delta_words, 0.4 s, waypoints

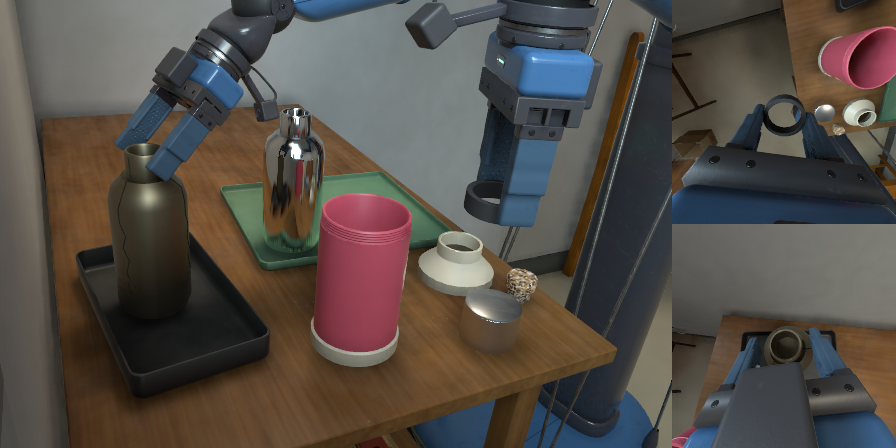R -196 252 630, -53 71 -46, -66 -1 75, 71. L 155 194 450, 0 100 -1, -4 0 100, 54. Base. Camera 461, 3 46 89, 100 -7 0

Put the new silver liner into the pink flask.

R right 15 up 54 away 12 tipaway 2 tipright 3 L right 0 close 10 B500500500
